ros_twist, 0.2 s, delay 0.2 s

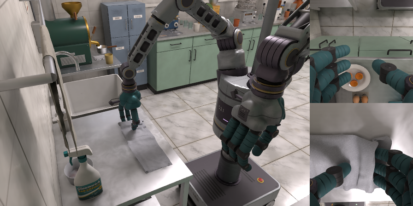R 701 -199 889, -1 -2 -100, 0 -100 2, 49, tips 0 -39 230, 37 40 234, 0 39 234, -37 43 234. L 516 490 1161, 0 0 -100, -100 0 0, 50, tips 0 40 232, 37 -38 235, 0 -38 234, -37 -38 235. Camera 1034 856 1695, -36 -78 -52, -91 42 0

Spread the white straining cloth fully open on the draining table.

right_twist: {linear: {x: -0.001, y: -0.018, z: 0.001}, angular: {x: 0.00, y: 0.00, z: 0.00}}
right_gripper: {position: 0.051}
right_thumb: {thumb_x: 0.000, thumb_y: 0.000, thumb_z: 0.000}
right_index: {index_x: 0.000, index_y: 0.000, index_z: 0.000}
right_middle: {middle_x: 0.000, middle_y: 0.000, middle_z: 0.000}
right_ring: {ring_x: 0.000, ring_y: 0.000, ring_z: 0.000}
left_twist: {linear: {x: 0.000, y: 0.000, z: 0.000}, angular: {x: 0.00, y: 0.00, z: 0.00}}
left_gripper: {position: 0.050}
left_thumb: {thumb_x: 0.000, thumb_y: 0.000, thumb_z: 0.000}
left_index: {index_x: 0.000, index_y: 0.000, index_z: 0.000}
left_middle: {middle_x: 0.000, middle_y: 0.000, middle_z: 0.000}
left_ring: {ring_x: 0.000, ring_y: 0.000, ring_z: 0.000}
